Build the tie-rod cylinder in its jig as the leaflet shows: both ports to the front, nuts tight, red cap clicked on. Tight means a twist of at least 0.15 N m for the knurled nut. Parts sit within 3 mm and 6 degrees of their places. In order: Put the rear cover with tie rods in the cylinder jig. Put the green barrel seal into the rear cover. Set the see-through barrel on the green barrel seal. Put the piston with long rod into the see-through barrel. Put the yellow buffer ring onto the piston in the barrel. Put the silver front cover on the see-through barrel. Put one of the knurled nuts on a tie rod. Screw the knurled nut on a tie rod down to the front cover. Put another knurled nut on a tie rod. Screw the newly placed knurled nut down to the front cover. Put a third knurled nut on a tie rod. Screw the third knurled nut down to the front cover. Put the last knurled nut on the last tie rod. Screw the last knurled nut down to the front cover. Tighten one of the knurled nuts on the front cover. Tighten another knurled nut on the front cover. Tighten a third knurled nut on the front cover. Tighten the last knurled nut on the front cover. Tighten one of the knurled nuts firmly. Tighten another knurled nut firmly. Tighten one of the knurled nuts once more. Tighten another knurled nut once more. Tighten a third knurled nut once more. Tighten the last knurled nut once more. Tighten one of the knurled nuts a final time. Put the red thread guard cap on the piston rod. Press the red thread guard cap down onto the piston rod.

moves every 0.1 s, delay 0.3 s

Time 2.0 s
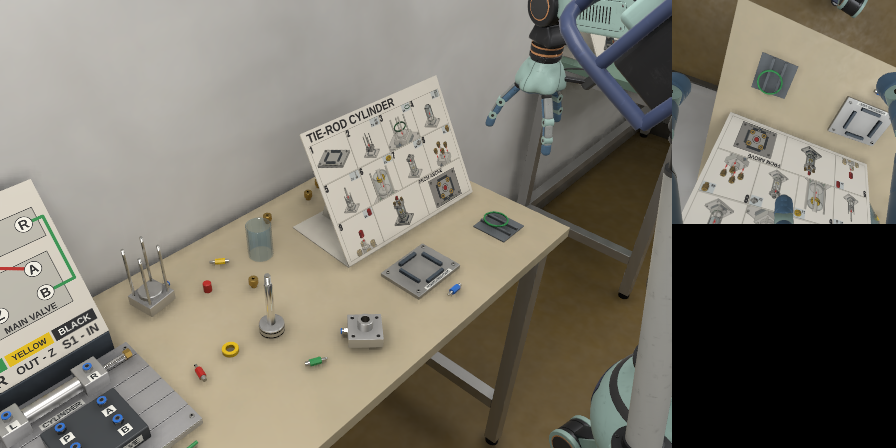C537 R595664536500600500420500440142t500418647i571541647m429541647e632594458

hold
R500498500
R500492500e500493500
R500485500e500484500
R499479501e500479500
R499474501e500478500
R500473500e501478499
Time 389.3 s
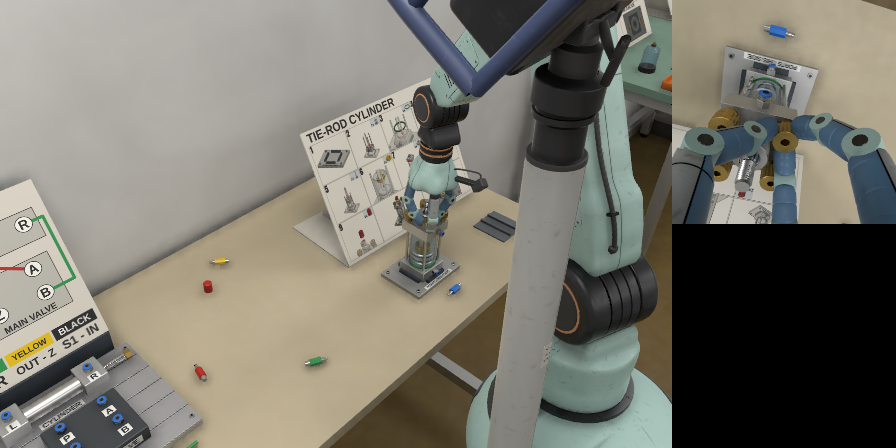C537 R541694497500600500410500456013t500487646i513507647m487508646e565569441

R500501500500506500500
hold
hold
Rt500519489i475485483m521486485
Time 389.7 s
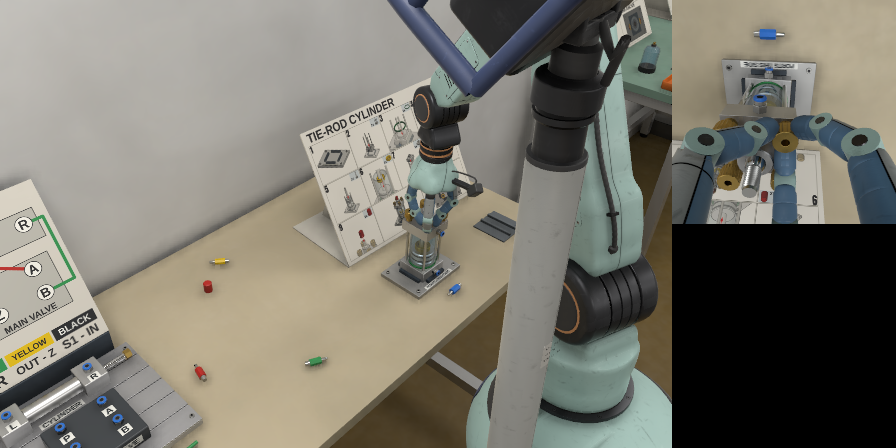C537 R541694497500600500404500473012t500487646i513507647m488508646e565569441

Rt500508497i490494495m509494496
Rt500499500i501500500m499500500
Rt500497500i502501500m498501500
Rt500495500i504502500m496502500
Rt500492500i506504500m493504500
Ri505503499m491504500
Rt500497500m491505501
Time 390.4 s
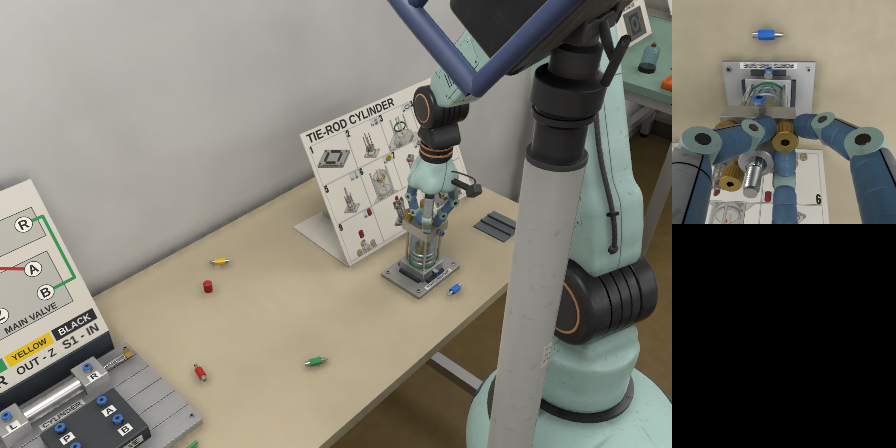C537 R541694497500600500403500474018t500483647i516509647m486509646e565569441

R499501501500499500500i501500500m491504502
R499500501500490500500m491504502
R499499501500478500500
R499499500500473499500
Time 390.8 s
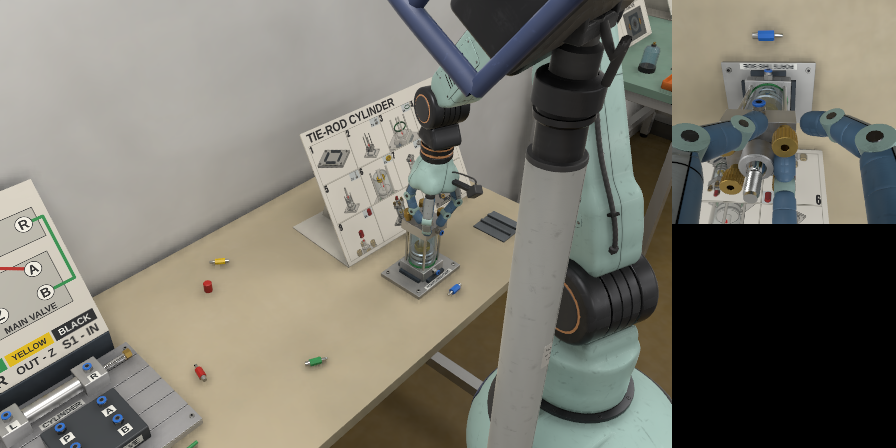C537 R541694497500600500404500473029t500477647i520511646m481511645e565569441

R499499500500473499500t500505500i495498500m499501502
R499500501499482500500t500512500i489494500m508496501
Rm511494500
Rt500506499i494497499m513493499
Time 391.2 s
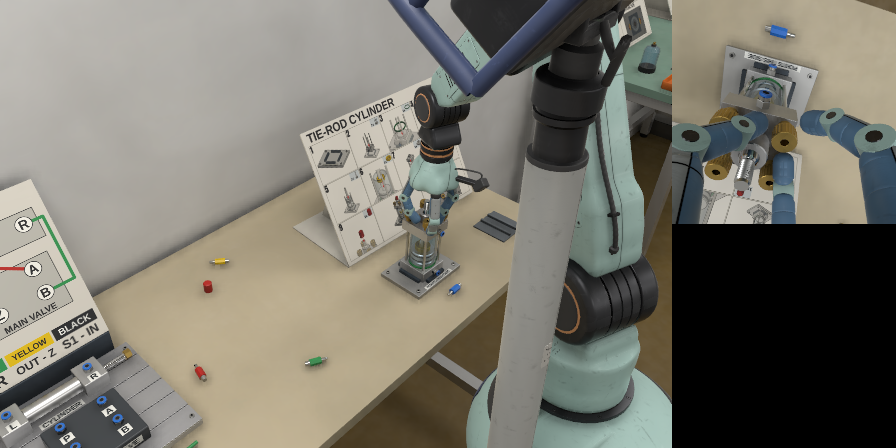C537 R541693497500600501419500442032t500479647i519511647m475514647e565569441

Rt500505497i493496496m505497497
Rt500513492i483489488m513493491
Rt500516491i479487486m516491489
Rt500518490i478487485m518491488
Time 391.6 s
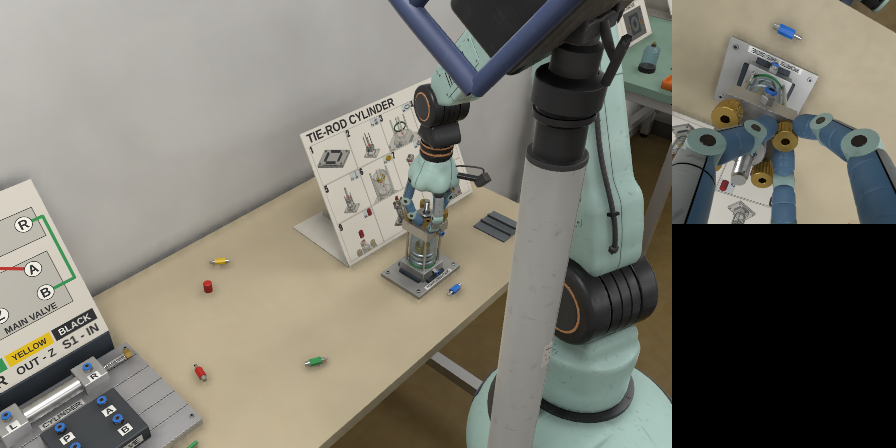C537 R541693497500600500422500437016t500485647i514508648m485508648e565569441

Rt500520488i476486482m521489486
R499500500t500521487i473484480m523488484
R499501500t500522487i472484479m524488483
R499501500501505500500m525488483
R499501500500510500500
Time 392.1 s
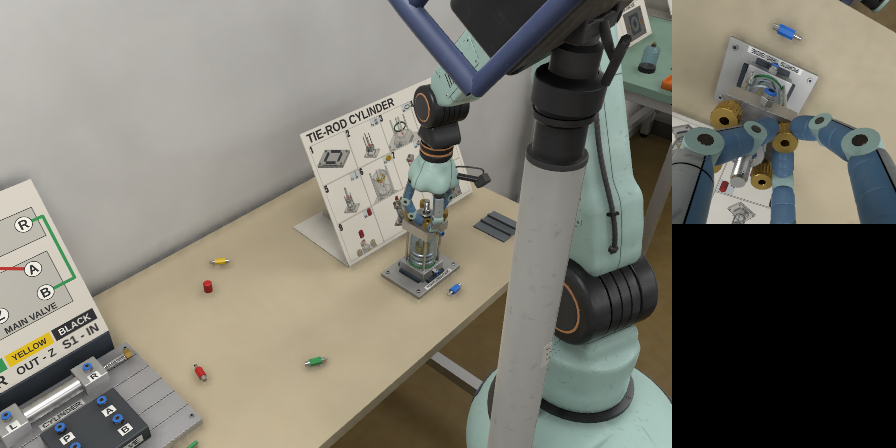C537 R541694497500600500422500437013t500487646i512507646m486507645e565569441

R499501500500513500500
R499501500500514500500
R499501500500514500500
R499501500500514500500i470488479m522485484
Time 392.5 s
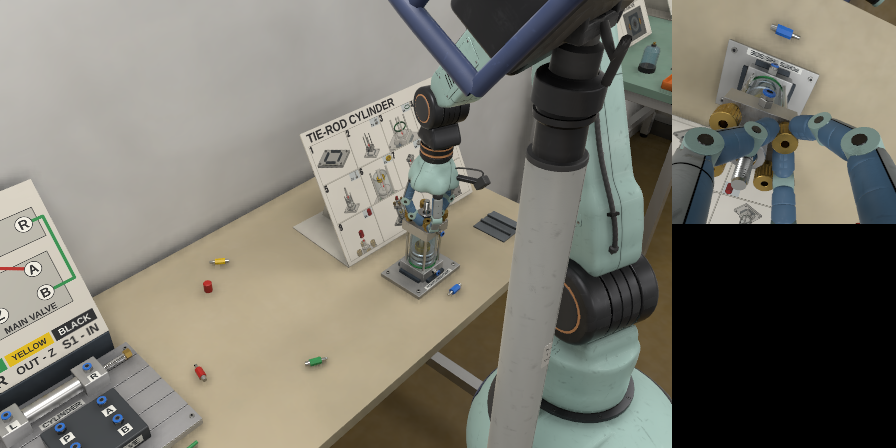C537 R541694497500600500417500445012t500487646i513505646m486508645e565569441

R499501500500514500500
R499501500500513500500i468491478m520483484
R499500500500509500500
hold
